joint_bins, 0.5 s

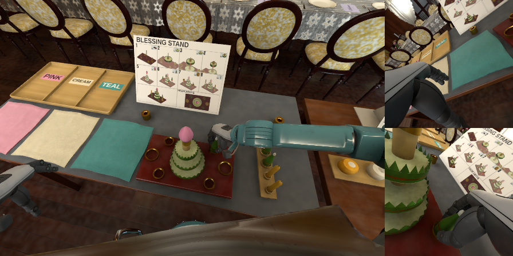R joints 52 51 -84 118 -155 52 -112, 406 -137 61, -7 16 -99, 95 30 -2, 20, tips 15 28 124, 22 64 126, 4 62 125. L joints -32 33 32 142 42 -75 10, 295 379 144, 0 0 -100, -100 0 0, 96, tips 15 12 123, 21 -106 124, 4 -106 125. Torso joints 364. Base. Head -8 55. Camera 121 -10 610, 57 -8 -82, -14 -99 0

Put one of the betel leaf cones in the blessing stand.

127 127 128 126 127 127 128 13 128 128 128 127 128 128 128 128 128 128 128 128 128 128 128 128 255 128 128 128 128 128 128 128 128 128 128 128 128 128 128 128
